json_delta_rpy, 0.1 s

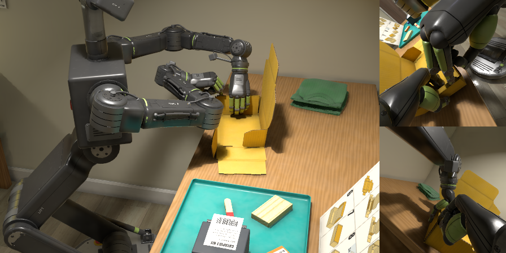R 438 155 924, 58 3 -81, 81 -12 58, 0, tips 21 44 80, 17 52 126, 6 44 75, -10 40 67, -23 39 60. L 492 140 867, 3 17 -98, 26 95 17, 16, tips 16 -31 124, 21 -62 125, 4 -63 125, -12 -61 122, -28 -60 109. Base. Camera 67 -1422 1732, 14 85 -50, 98 -17 -2

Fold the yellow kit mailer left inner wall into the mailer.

{"right": {"index": {"index_x": 1.0, "index_y": -2.3, "index_z": -0.8}}, "left": {"position": {"x": 0.0, "y": -0.3, "z": 0.1}, "grip": 0.01}}
